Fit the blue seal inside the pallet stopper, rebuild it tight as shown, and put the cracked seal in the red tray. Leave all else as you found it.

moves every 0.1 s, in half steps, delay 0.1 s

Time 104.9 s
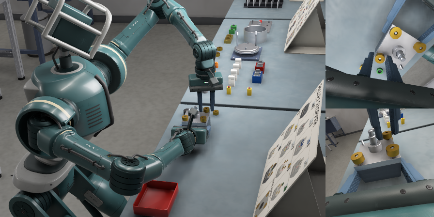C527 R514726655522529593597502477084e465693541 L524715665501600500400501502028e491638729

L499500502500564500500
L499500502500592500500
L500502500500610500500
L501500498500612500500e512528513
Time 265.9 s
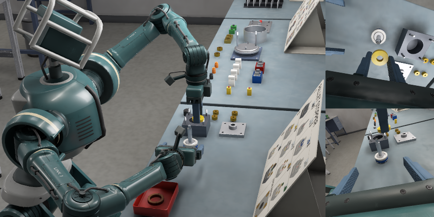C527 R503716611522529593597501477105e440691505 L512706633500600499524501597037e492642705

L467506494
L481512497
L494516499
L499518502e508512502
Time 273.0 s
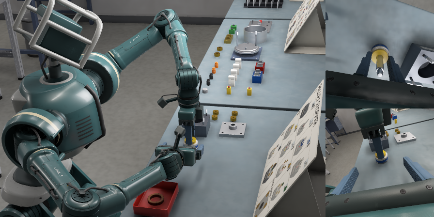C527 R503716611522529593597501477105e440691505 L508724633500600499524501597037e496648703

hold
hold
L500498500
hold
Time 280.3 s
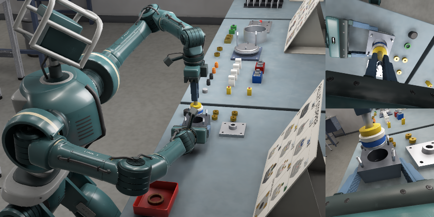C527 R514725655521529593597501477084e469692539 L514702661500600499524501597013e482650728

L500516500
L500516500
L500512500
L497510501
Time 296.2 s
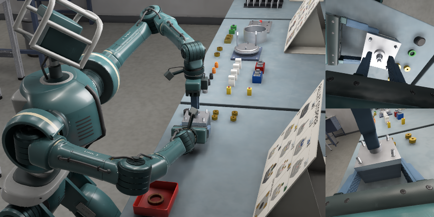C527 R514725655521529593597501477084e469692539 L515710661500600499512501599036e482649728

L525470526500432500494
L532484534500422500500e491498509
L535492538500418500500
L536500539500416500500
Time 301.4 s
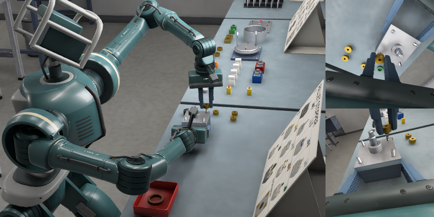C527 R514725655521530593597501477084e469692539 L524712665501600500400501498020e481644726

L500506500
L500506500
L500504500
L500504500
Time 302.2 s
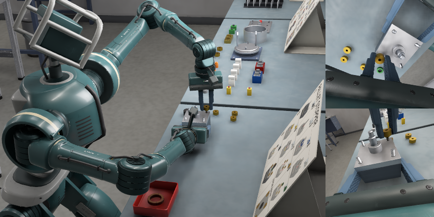C527 R514725655521530593597501477084e469692539 L524714665501600500400501498020e481645726

L500504500
L500506500
L498506499
L498506499
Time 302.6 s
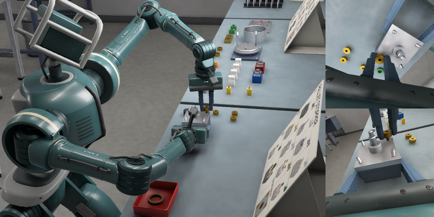C527 R514725655521529593597501477084e469692539 L524715665501600500400501498020e481645726

L500504500
hold
hold
L500502500500524500500
L500502500500552500500e506516505
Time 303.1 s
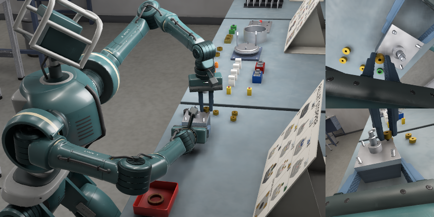C527 R514725655521530593597501477084e469692539 L524715665501600500400501506020e481645726

L500504500500580500500
L500504500500604500500
L500504500500614500500
L500504500500614500500e505520507
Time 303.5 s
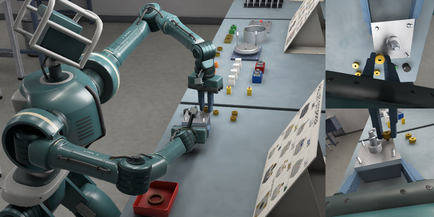C527 R514725655521530593597501477084e469692539 L523715666501600499429501570020e482649727

L499502502500614500500
L499502502500616500500
L499502502500616500500
L500502500500614500500e506518505
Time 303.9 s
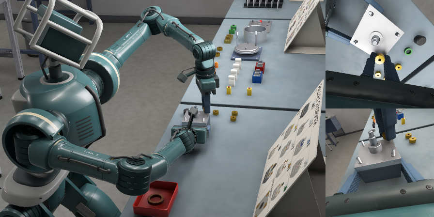C527 R514725655521529593597501477084e469692539 L524715667500600499508501600020e483652728

L500502500500614500500
L499502502500614500500
L499502502500614500500e497498501
L499502502500614500500
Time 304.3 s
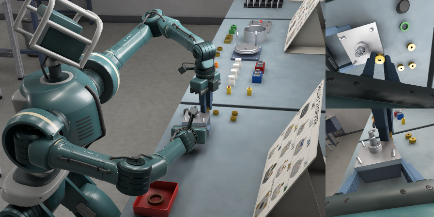C527 R514725656521529593597501477084e469692539 L524716667499600499581501558020e484654729

L499502502500614500500
L499502502500614500500
L501502503500616500500e500496500
L502502501500616500500
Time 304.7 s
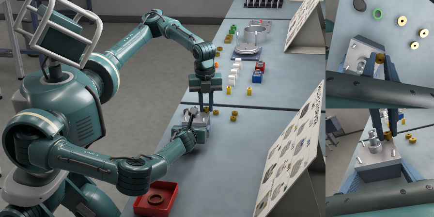C527 R514725656521529593597501477084e469692539 L525716666499600500597501475020e484654729

L502502501500614500500
L502502501500612500500e498498499
L500502500500614500500
L500502500500614500500
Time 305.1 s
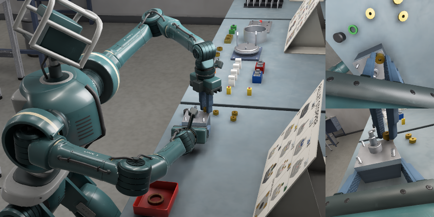C527 R514725656521529593597501477084e469692539 L525716666499600501543501410020e484654729

L500502500500616500500
L500502500500610500500e498496499
L502502501500590500500
L501502503500564500500
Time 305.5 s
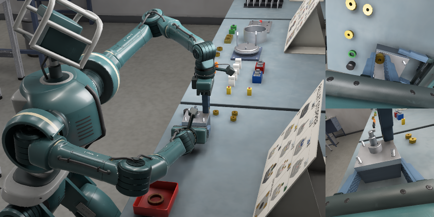C527 R514725656521529593597501477084e469693539 L525716665500600501465501406020e484654729

L501502503500534500500
hold
L501502503500502500500
hold
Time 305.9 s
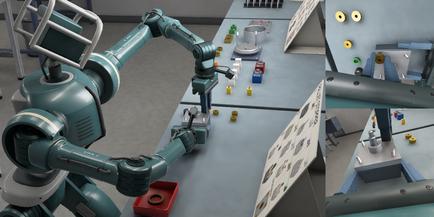C527 R514725656521529593597501477084e469693539 L525716665500600501451501413020e484654729

hold
L501502503500498500515
L501502503500498500508
hold
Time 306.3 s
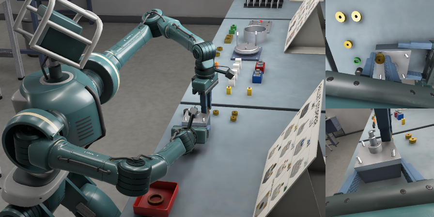C527 R514725656521529593597501477084e469692539 L525716665500600501451501413028e484655729

hold
L501498498500496500500
L501498498500476500500
L500500500500450500500
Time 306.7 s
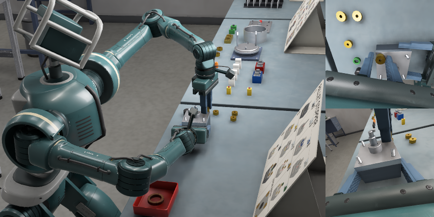C527 R514725656521529593597501477084e469693539 L525716665500600501458501409028e484654729

L498500499501420498500
L498500499501398498500
L501500498500388500500
L500500500500386500500e498490495
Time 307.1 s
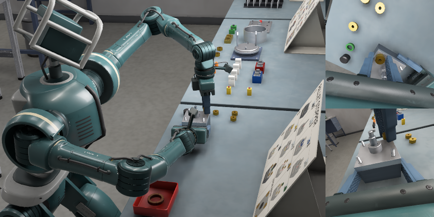C527 R514725656521529593597501477084e469693539 L525716666499600501529501404028e483651728

L500500500500386500500
L500498500500388500500
L500498500500386500500
L500500500500386500500
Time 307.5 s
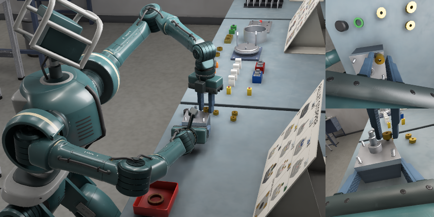C527 R514725656521529593597501477084e469693539 L525716666499600500592501461028e482648727

L500502500500386500500e496486494
L498500499500386500500
L498500499500386500500
L500500500500386500500
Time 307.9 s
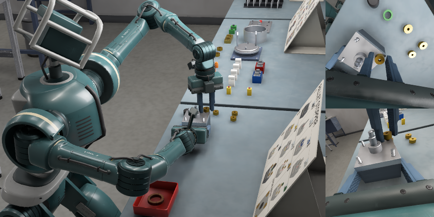C527 R514725655521529593597501477084e469692539 L524716667499600500589501545028e481644725

L501500498500386500500
L500500500500386500500
L502500501500386500500
L500500500500386500500e496490494
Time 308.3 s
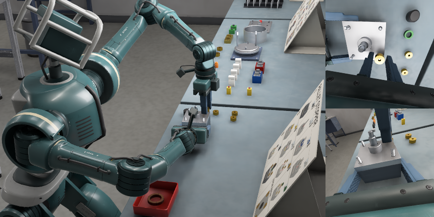C527 R514725655521529593597501477084e469692539 L524716667500600499523501597028e479638721

L500500500500388500500e500498500
L499500502500388500500e500504504
L500500500500386500500
L498500499500384500500e500500500
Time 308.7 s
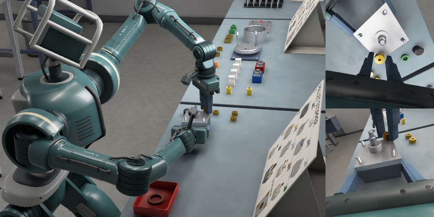C527 R514725655521529593597501477084e469692539 L523716666500600500441501580028e479637721

L501498498500386500500e501500503
L500500500500390500500e500504504
L500500500501410498500
L498500499500436500500
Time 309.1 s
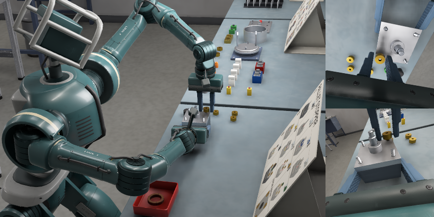C527 R514725655521529593597501477084e469692539 L524716665501600501401501514028e479637721

L498498499500466500500
L500500500500488500472
L500500500
hold
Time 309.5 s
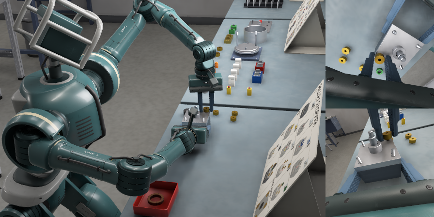C527 R514725655521529593597501477084e469692539 L524716665501600500400501498021e478636720

hold
L500500500500506500500
L500500500500526500500
L499500502500550500500
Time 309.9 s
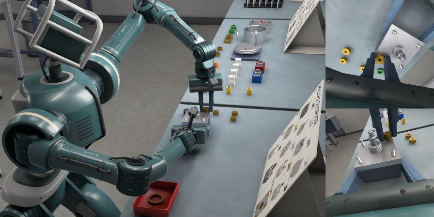C527 R514725655521529593597501477084e469692539 L524716665501600500400501507020e479637720

L499500502500578500500
L499500502500602500500
L500500500500612500500
L500500500500614500500
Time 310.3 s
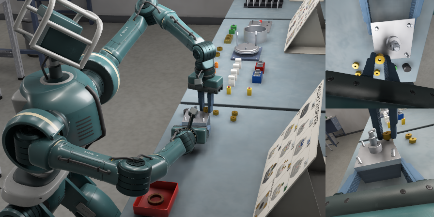C527 R514725656521529593597501477084e469692539 L523716666501600500429501570020e480641723

L500500500500616500500
L500500500500614500500e509528513
L502500501500614500500
L500500500500614500500
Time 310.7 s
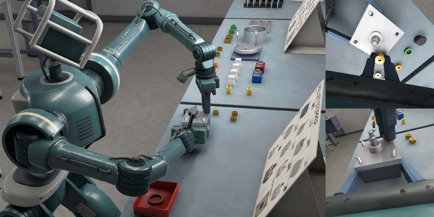C527 R514725656521529593597501477084e469692539 L524716667500600499509501600020e482647726

L500500500500612500500
L500502500500614500500
L502502501500614500500
L502502501500614500500e505520507
